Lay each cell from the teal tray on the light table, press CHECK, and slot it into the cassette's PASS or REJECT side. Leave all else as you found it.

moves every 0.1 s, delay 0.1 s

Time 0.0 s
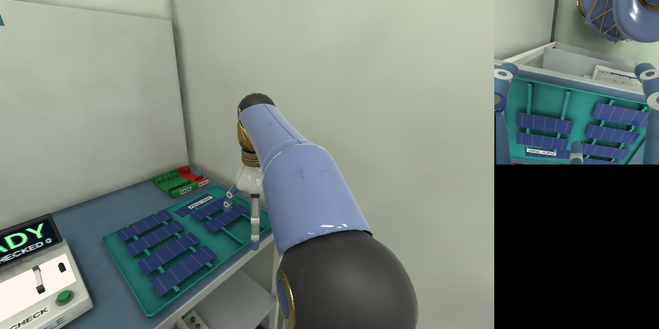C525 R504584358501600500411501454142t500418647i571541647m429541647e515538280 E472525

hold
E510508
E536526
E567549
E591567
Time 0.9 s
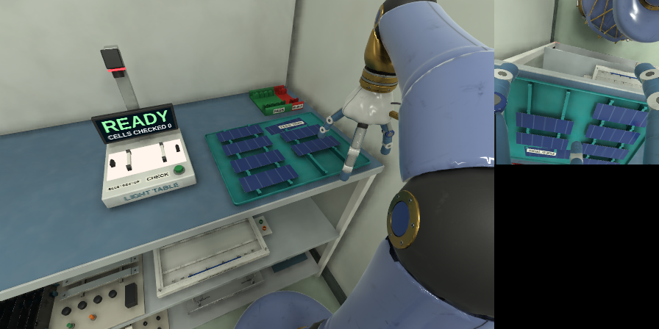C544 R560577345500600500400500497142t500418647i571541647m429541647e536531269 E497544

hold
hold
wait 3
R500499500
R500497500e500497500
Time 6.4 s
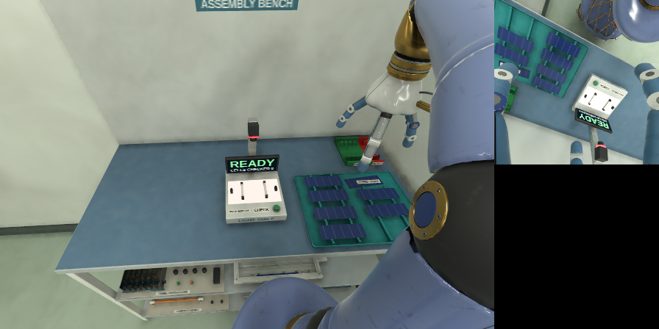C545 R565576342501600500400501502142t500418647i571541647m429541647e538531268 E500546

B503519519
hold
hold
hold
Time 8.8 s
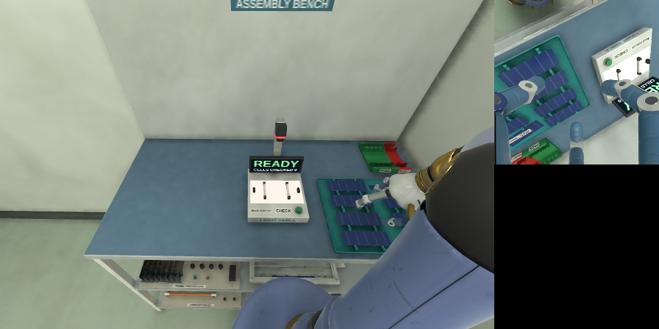C545 R584628334473592528452462579070t500451647i535520647m465520647e544532272 E500546

R516545493509525505500t500512499i489493499m511493499
R516544493508523504500t500513499i495497499m505497499
R515542493507521502500t500513500i495497500m505497500
R511538495506516501500t500512500i496498500m504498500
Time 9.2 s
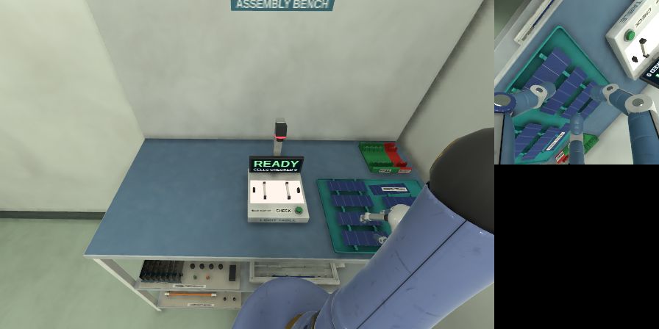C545 R591647331479585548486449585043t500465646i523513647m477513647e551535281 E500546

R508533496505512500500t500502499i495497498m505497498
R504526498503507500500t500512495i481489491m519489491
R501518500t500504500i500500501m500500501
R500509501t500508498i493496497m507496497
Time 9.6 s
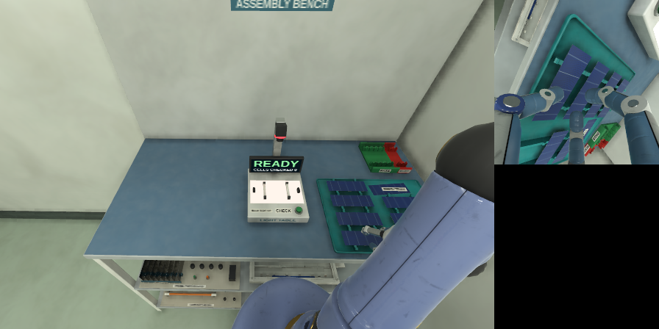C545 R595662329488582556503443582023t500476645i515508644m485508644e561540289 E500546

R500503501t500496503i509505504m492505504
Rt500498502
Rt500497502i507504503m493504503
hold
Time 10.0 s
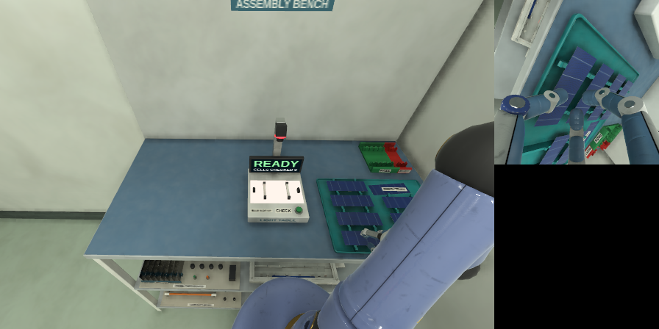C545 R595664329488581557503443582023t500478646i516509646m484509646e563541291 E500546

hold
R508512502
R515523504
R513524506
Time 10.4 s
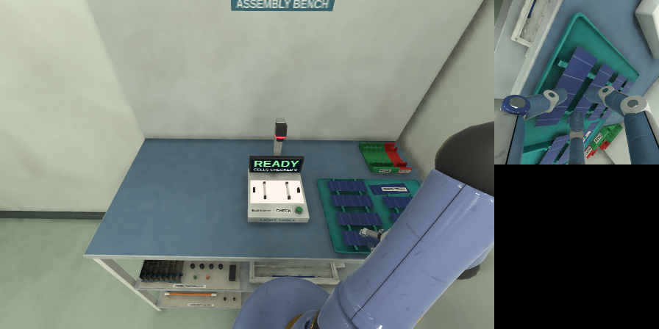C545 R596666330488582557503443582028t500478647i519511647m481511647e566543293 E500546

R504517505500501499500
R499511505
R500507507
R501504508
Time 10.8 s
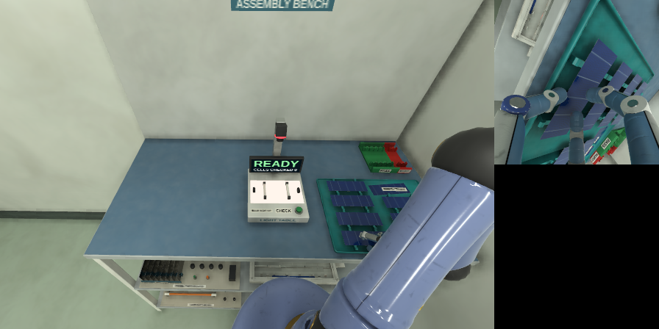C545 R599674332489582557503443582028t500478647i519511647m481511647e572549299 E500546

R500501507
R500499507
R500498507
R500498504
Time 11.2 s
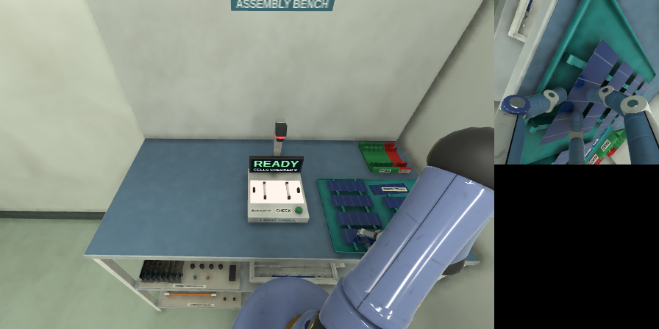C545 R599675335489582557503443582028t500478647i519511647m481511647e571550301 E500546

hold
hold
hold
R500495502t500505500i496498500m504497500
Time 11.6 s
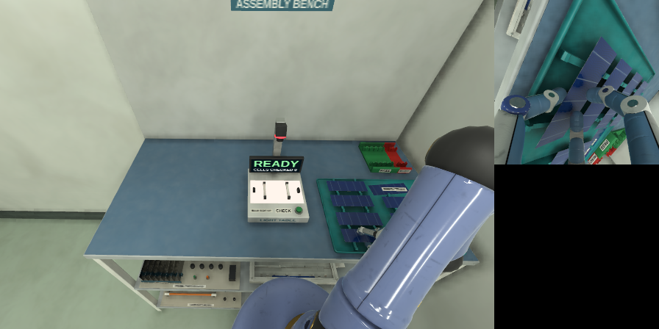C545 R599675336489582557503443582028t500478647i519511647m481511647e571550301 E500546

R500492503
R500492503t500505500i495497500m505497500
R501493504t500505500i495497500m505498500
R501494503t500505500i495497500m505498500
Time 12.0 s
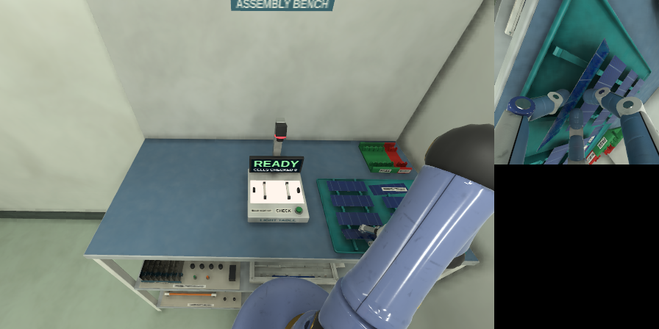C545 R599672337489582557503443582018t500483647i515509647m485508647e569548300 E500546

R500495502t500505500i495497500m505497500
R500497502t500505500i495497500m505497500
R500497502t500505500i495497500m505497500
Rt500505500i495497500m505497500
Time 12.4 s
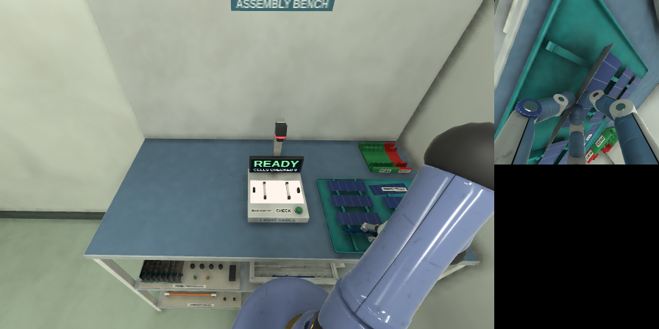C545 R599670338489582557503443582005t500490647i509505647m491505647e568547299 E500546

R500498500t500502499i498499499m502499499
Rt500504497i494496496m506496496
R500498501t500506496i493495494m507495494
R499489501t500507497i492495496m508495496
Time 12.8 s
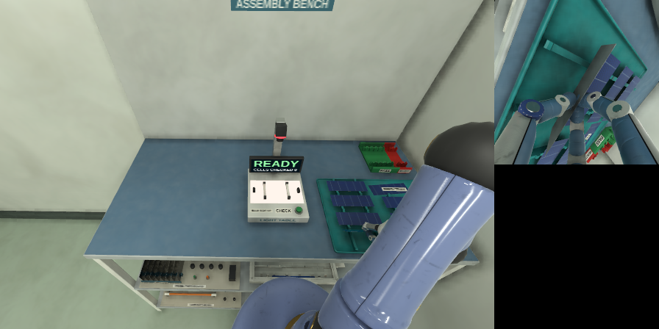C545 R599670339489582557503443582000t500491647i507504647m493504647e567547298 E500546

R497479501i493496496m507496496
R487471506
R476467512t500506497
R462470520
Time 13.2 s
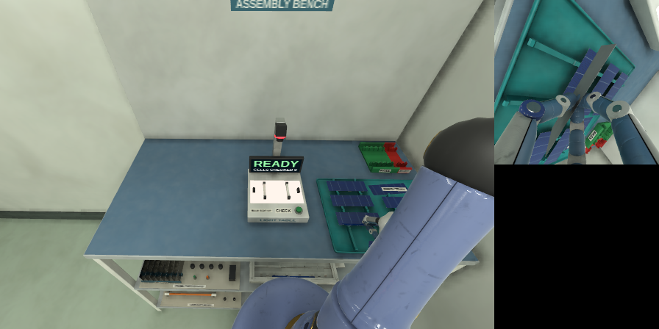C545 R596660341489582557503443582000t500492647i506504647m494504647e561542293 E500546

R451476526
R444480527
R443483526
R441486524501499501500
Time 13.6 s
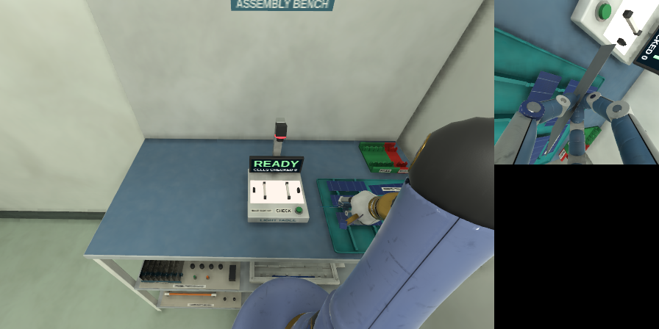C545 R575650352490582557503443582000t500492647i506504647m494504647e547534283 E500546

R439489523
R436492520
R434496518
R433500516500499500500
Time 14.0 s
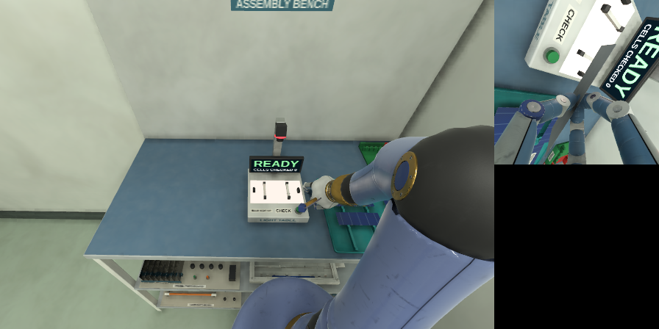C545 R548646362489581557503443582000t500492647i506504646m494504647e539532277 E500546

R433503514
R438503512
R444504510
R445504509
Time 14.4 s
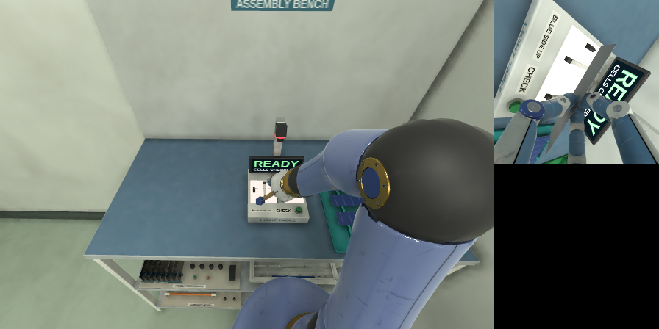C545 R521647368489582556502444583000t500492647i506504646m494504647e533533280 E500546

R443505508e458507507
R438504508e455509505
R436504509
R434504510
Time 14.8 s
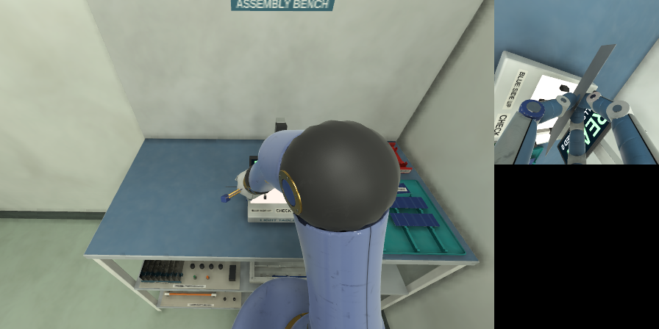C545 R496649372489582556502443582000t500492647i506504646m494504647e517536284 E500546

R434504512501499501500e466515510
R437505512e474516513
R447504511
R458504508
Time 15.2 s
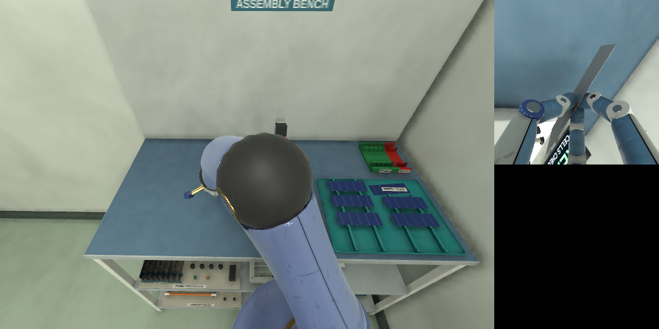C545 R468651377489582557501443582000t500492647i506504646m494504646e502542288 E500546

R475506510
R488507511
R496504507
hold
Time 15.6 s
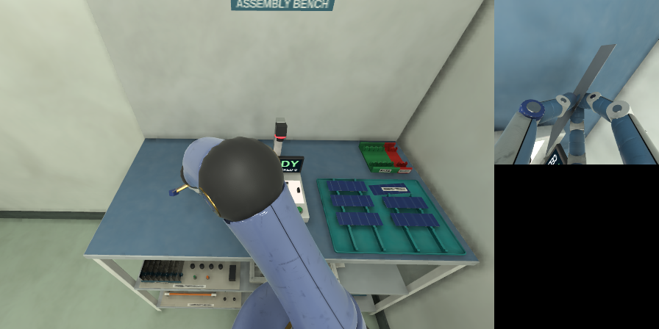C545 R459654381488581557502443582000t500492647i506504646m494504646e496547293 E500546

hold
hold
B500499500
B500493500
B500483500
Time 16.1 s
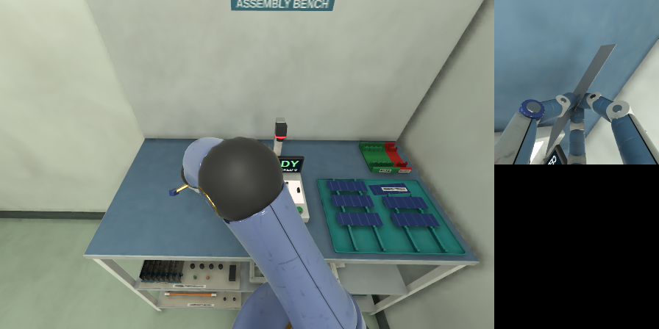C545 R459654382488581557502443582000t500492647i506504646m494504646e496547293 E500546

B500472501
B501463501
B501454501
B500448500
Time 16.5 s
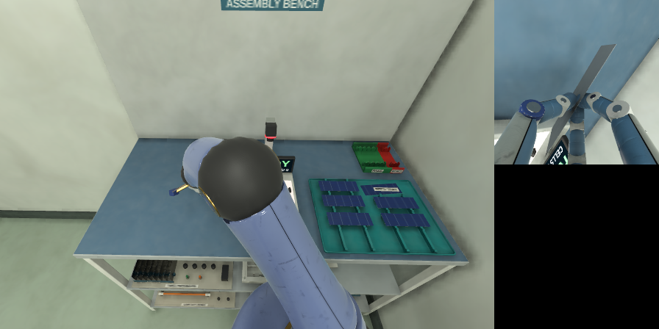C545 R459654382488581557501443582000t500492647i506504646m494504646e496547294 E500546

B500444500
B501441501
B501440501
B501442501
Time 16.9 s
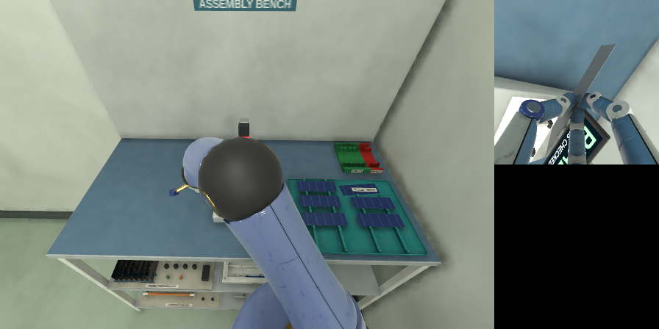C545 R459654382488581557501443582000t500492647i506504646m494504646e496547294 E500546

B501446501
B500451501
B500459500
B500467500
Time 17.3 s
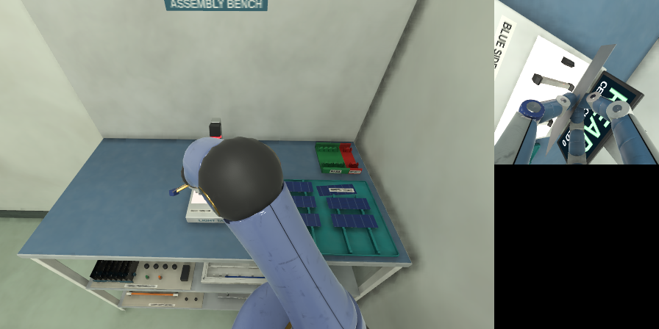C545 R459654382488581557502443582000t500492647i506504646m494504646e495548293 E500546

B500478500
B500489500
hold
hold
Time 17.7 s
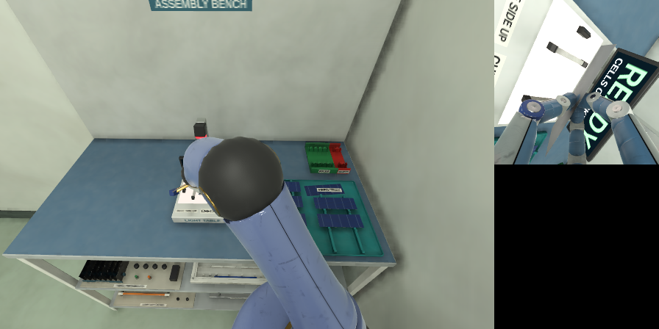C545 R459654382488581557502443582000t500492647i506504646m494504646e495548294 E500546

hold
R503508506499501500500
R503516512
R502515510499501500500
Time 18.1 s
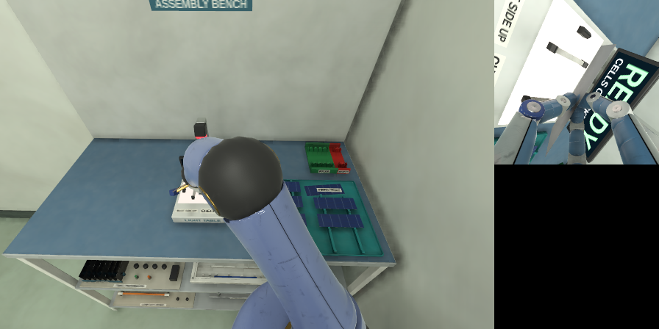C545 R459655383488582557502443582000t500492647i506504646m494504646e495548295 E500546

R502510504
R501505501
R500503500
R500501500
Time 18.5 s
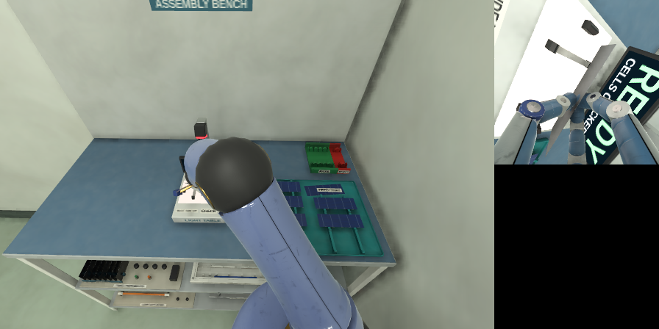C545 R460660385489582556503444583000t500492647i506504646m494504646e494551298 E500546

hold
hold
R500500499t500503499i497498498m503498498
Rt500499500i499500500m501500500
R500501499i501500500m499500500
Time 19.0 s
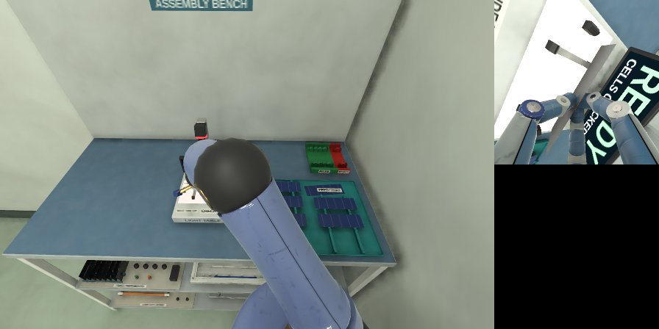C545 R460661385489582556503444583000t500492647i506504647m494504647e493552298 E500546

R501501499t500499500i501501500m499501500
R501501498t500498499i502501499m498501499
R500501498t500497500i503501500m497501500
R501504498t500492500i507504500m492504500
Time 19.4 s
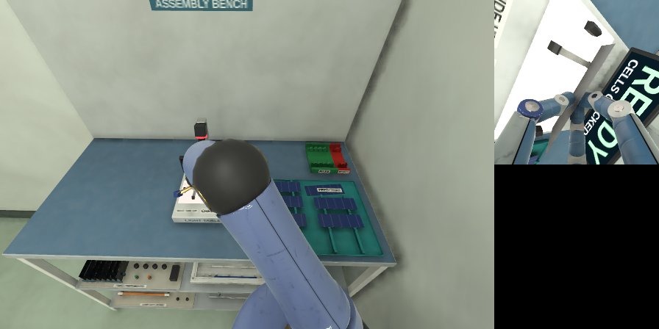C545 R460661384488582556503444583004t500489647i508505647m492505647e493552298 E500546

R501507497501500500500t500490500i510506500m490505500
R501509495
R500509493m495503500
R500507492i503501500
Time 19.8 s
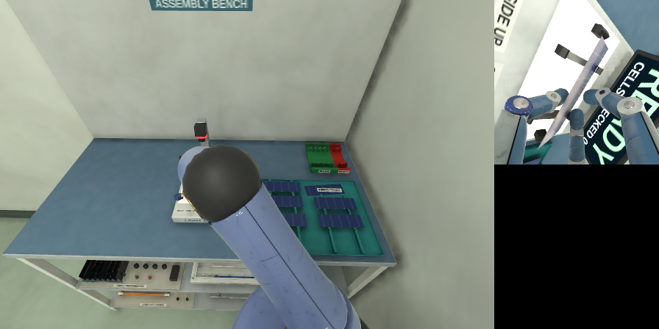C545 R460664383488582557503443582023t500480647i516510646m484510646e489553296 E500546

R500502490
R501497486
R505493484
R514491483500502498500
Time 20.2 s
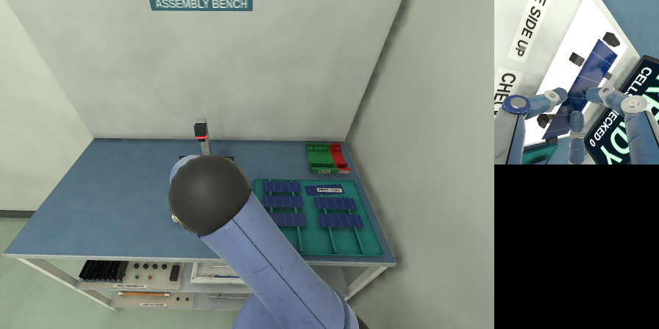C545 R460665378488582557503443582028t500478647i519511646m481511646e486553292 E500546

R523491482500503495500
R530489479500505493500
R534489478500506492500
R527498484500504494500
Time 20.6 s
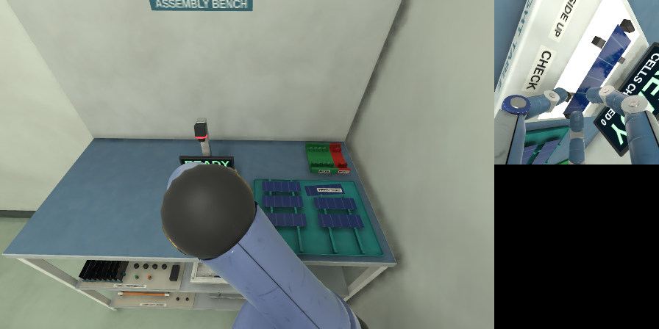C545 R469661370495582557503443582028t500478647i519511646m481511646e488548283 E500546

R518508492
R509514498
R504515499
R502510500
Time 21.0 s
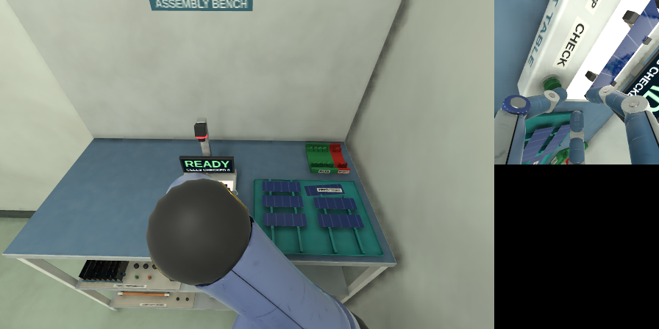C545 R477663366501582557503443582028t500478647i519511646m481511646e485549278 E500546

hold
R499492501t500497501
R495483502t500496501
R480483506t500496501e515491507
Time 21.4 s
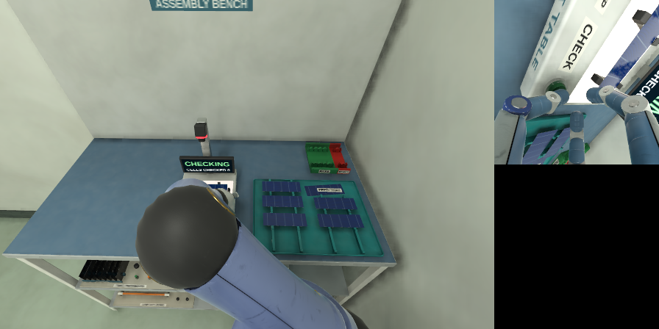C545 R478664366501582557503443582027t500480646i519511646m481511646e484550278 E500546

R465489512t500499500e505500512
R460496519e498508520
R466500522t500501500e497511524
R481501515e498507517
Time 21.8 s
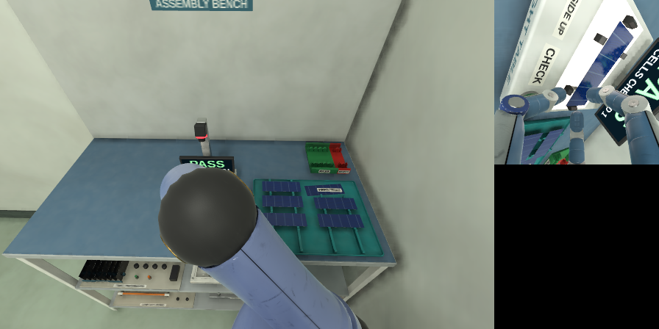C545 R466659371502582557503443582029t500477646i519511646m481511646e488549283 E500546

R494500505e500502506
R499499500
hold
R500500501500501499500
